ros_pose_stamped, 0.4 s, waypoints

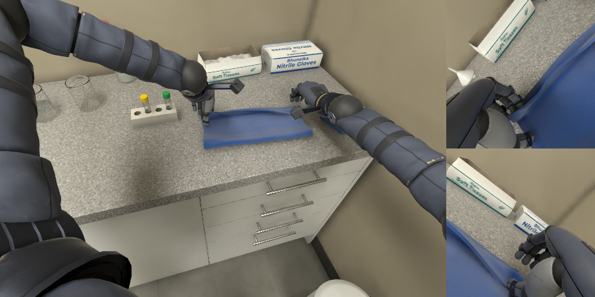R 753 133 943, 37 30 -88, 69 56 47, 31, tips 15 24 124, 21 71 125, 4 70 125, -12 67 122, -29 70 110. L 572 350 939, 0 0 -100, -91 -41 0, 32, tips 15 -23 124, 21 -71 125, 4 -70 125, -13 -68 122, -28 -69 110. Camera 119 39 1403, 58 33 -74, 49 -87 0
right_pose: {position: {x: 0.7529, y: 0.1332, z: 0.9433}, orientation: {x: 0.417, y: 0.876, z: 0.219, w: 0.104}}
right_gripper: {position: 0.0309}
right_thumb: {thumb_x: 0.0152, thumb_y: 0.0245, thumb_z: 0.1237}
right_index: {index_x: 0.0208, index_y: 0.0711, index_z: 0.1252}
right_middle: {middle_x: 0.0041, middle_y: 0.0696, middle_z: 0.1252}
right_ring: {ring_x: -0.0122, ring_y: 0.0673, ring_z: 0.1218}
right_little: {little_x: -0.0286, little_y: 0.0704, little_z: 0.1097}
left_pose: {position: {x: 0.5722, y: 0.3503, z: 0.9385}, orientation: {x: 0.839, y: -0.544, z: -0.002, w: 0.001}}
left_gripper: {position: 0.0318}
left_thumb: {thumb_x: 0.0150, thumb_y: -0.0234, thumb_z: 0.1243}
left_index: {index_x: 0.0210, index_y: -0.0706, index_z: 0.1252}
left_middle: {middle_x: 0.0040, middle_y: -0.0699, middle_z: 0.1249}
left_ring: {ring_x: -0.0126, ring_y: -0.0677, ring_z: 0.1215}
left_little: {little_x: -0.0279, little_y: -0.0688, little_z: 0.1097}

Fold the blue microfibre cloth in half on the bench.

right_pose: {position: {x: 0.7547, y: 0.1341, z: 0.9570}, orientation: {x: 0.420, y: 0.875, z: 0.218, w: 0.103}}
right_gripper: {position: 0.0350}
right_thumb: {thumb_x: 0.0152, thumb_y: 0.0195, thumb_z: 0.1227}
right_index: {index_x: 0.0208, index_y: 0.0701, index_z: 0.1252}
right_middle: {middle_x: 0.0041, middle_y: 0.0712, middle_z: 0.1250}
right_ring: {ring_x: -0.0122, ring_y: 0.0704, ring_z: 0.1213}
right_little: {little_x: -0.0278, little_y: 0.0732, little_z: 0.1089}
left_pose: {position: {x: 0.5742, y: 0.3511, z: 0.9524}, orientation: {x: 0.839, y: -0.544, z: -0.002, w: 0.001}}
left_gripper: {position: 0.0331}
left_thumb: {thumb_x: 0.0152, thumb_y: -0.0226, thumb_z: 0.1239}
left_index: {index_x: 0.0211, index_y: -0.0701, index_z: 0.1255}
left_middle: {middle_x: 0.0039, middle_y: -0.0706, middle_z: 0.1249}
left_ring: {ring_x: -0.0126, ring_y: -0.0707, ring_z: 0.1211}
left_little: {little_x: -0.0280, little_y: -0.0726, little_z: 0.1088}
